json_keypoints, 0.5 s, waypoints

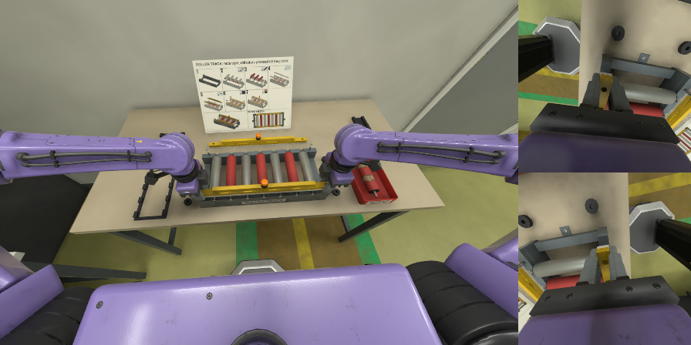R 381 -247 102, 0 -1 -100, -100 -1 0, 20. L 379 171 103, 0 0 -100, 100 1 0, 20. Base. Head -4 57. Camera 120 -5 612, 54 -3 -84, -6 -100 0
{"right": {"points": [381.0, -246.5, 222.3, 401.3, -247.4, 102.3, 361.4, -247.6, 102.2]}, "left": {"points": [378.8, 170.3, 222.7, 398.8, 170.6, 102.7, 358.9, 170.4, 102.7]}, "base": [0.0, 0.0, 0.000], "head": [-0.065, 1.000]}

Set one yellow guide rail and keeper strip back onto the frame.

{"right": {"points": [380.2, -247.6, 216.5, 390.7, -247.5, 96.5, 370.5, -247.6, 96.4]}, "left": {"points": [378.2, 170.8, 217.0, 388.4, 170.6, 97.0, 368.2, 170.5, 97.0]}}
